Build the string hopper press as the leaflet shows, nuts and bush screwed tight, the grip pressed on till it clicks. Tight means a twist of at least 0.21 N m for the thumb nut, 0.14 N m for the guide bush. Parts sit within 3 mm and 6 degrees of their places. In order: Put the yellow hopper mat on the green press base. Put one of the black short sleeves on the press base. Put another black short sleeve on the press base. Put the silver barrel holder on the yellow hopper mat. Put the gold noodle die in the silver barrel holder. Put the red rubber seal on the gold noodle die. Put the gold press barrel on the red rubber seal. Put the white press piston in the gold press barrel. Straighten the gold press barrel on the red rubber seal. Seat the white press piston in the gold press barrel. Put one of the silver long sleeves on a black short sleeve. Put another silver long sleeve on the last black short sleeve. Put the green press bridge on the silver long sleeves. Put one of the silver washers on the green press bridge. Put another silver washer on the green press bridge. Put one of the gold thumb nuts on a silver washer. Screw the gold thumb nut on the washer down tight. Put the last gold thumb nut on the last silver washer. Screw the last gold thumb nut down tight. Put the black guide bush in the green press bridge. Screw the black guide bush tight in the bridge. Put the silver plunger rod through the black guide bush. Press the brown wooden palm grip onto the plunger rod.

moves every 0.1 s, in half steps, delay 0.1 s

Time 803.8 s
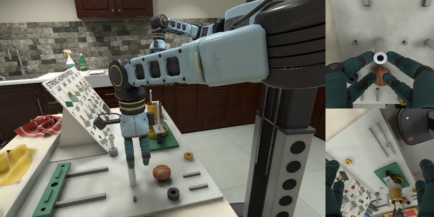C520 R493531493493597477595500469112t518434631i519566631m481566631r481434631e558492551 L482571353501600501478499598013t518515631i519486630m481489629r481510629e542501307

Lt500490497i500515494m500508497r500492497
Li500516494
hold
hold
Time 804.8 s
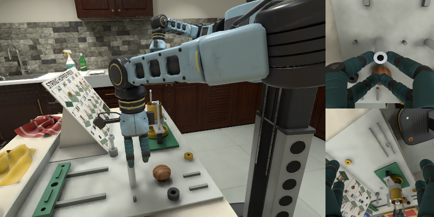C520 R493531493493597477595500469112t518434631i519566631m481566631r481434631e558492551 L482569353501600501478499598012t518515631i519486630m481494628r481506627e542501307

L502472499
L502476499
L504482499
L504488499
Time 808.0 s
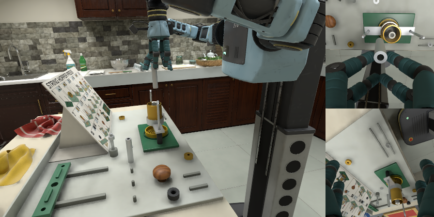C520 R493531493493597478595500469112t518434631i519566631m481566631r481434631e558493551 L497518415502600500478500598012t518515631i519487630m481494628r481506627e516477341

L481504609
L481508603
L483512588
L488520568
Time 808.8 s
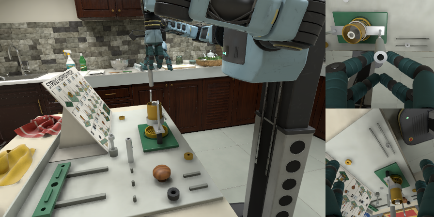C520 R493531493493597477595500469112t518434631i519566631m481566631r481434631e558493551 L492523441501600500478500598012t518515631i519487630m481494628r481506627e511477368

hold
hold
hold
L501500496
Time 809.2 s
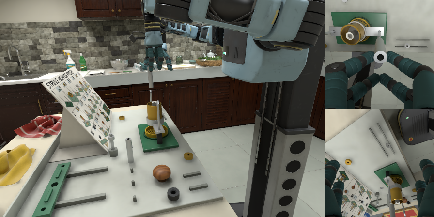C520 R493531493493597477595500469112t518434631i519566631m481566631r481434631e558493551 L492524441501600501478499598012t518515631i519487630m481494628r481506627e511478368

L499500496
L496502495
L496502495
L499502496
L501502496
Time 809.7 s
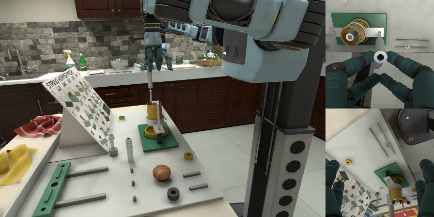C520 R493531493493597477595500469112t518434631i519566631m481566631r481434631e558493551 L491525441501600501478499598012t518515631i519487630m481494628r481506627e511478368

hold
hold
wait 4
L503498495
hold
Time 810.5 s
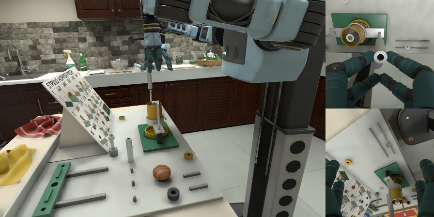C520 R493531493493597477595500469112t518434631i519566631m481566631r481434631e558493551 L491525441501600501478499598012t518515631i519487630m481494628r481506627e511479367

hold
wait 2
L504502499
L504506499
L504510499
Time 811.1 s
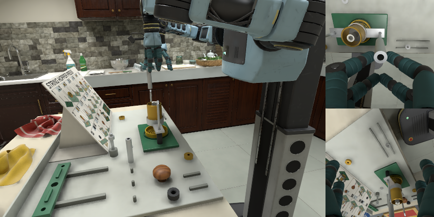C520 R493531493493597477595500469112t518434631i519566631m481566631r481434631e558493551 L491525440501600501478499598012t518515631i519487630m481494628r481506627e511479367

L503512497
L503514497
L501514498
L501514498
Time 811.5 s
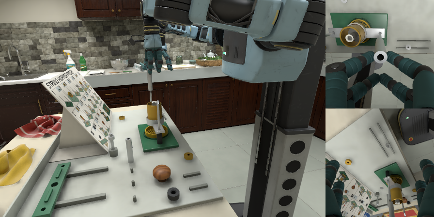C520 R493531493493597477595500469112t518434631i519566631m481566631r481434631e558493551 L491527440501600501478499598012t518515631i519487630m481494628r481506627e511480367

L501512498
L503512497
L503512497
L504514499
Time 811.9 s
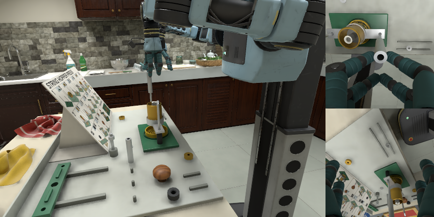C520 R493531493493597477595500469112t518434631i519566631m481566631r481434631e558493551 L491530440501600501478499598012t518515631i519487630m481494628r481506627e510481367

L501498498
hold
hold
hold
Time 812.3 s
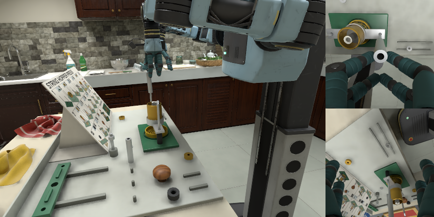C520 R493531493493597477595500469112t518434631i519566631m481566631r481434631e558493551 L491530440501600501478499598011t518514631i519487630m481494628r481506627e510481367

hold
hold
L504500499t500492497i500512495m500504498r500496499
L504506499t500495498i500507497m500499500r500501500
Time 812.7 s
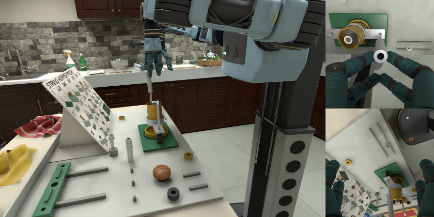C520 R493531493493597477595500469112t518434631i519566631m481566631r481434631e558493551 L491530440501600501478499598011t518514631i519487630m481494628r481506627e510481367

L504510499t500496499i500506498m500497501r500503501
L504512499
L503512497
L503512497
